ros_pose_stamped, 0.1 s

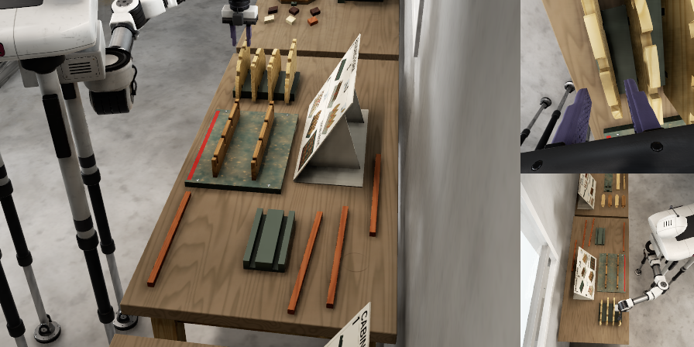R 658 399 167, 0 0 -100, 94 -35 0, 38. Base. Camera 371 -1663 1125, 13 80 -58, 98 -18 -3
pose: {position: {x: 0.6581, y: 0.3991, z: 0.1674}, orientation: {x: 0.820, y: 0.572, z: 0.000, w: 0.001}}
gripper: {position: 0.0378}
base: {forward: 0.0000, left: 0.0000, turn_left: 0.000}

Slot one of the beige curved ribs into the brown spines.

pose: {position: {x: 0.6585, y: 0.3980, z: 0.1620}, orientation: {x: 0.820, y: 0.573, z: 0.002, w: 0.000}}
